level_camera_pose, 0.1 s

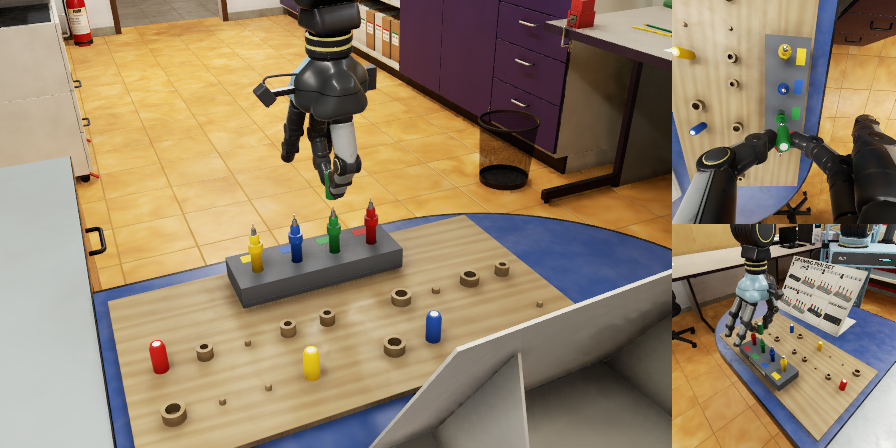R -20 398 843, -2 100 5, -38 -5 92, 13, tips 0 -20 175, 30 101 175, 0 16 177, -30 99 175. Camera 566, -2 49 87, 100 3 0
R495600461498600505462495592013t500500500i500500500m500500500r500500500

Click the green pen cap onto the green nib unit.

R495601460499600504462495592000t500515494i500506496m500476489
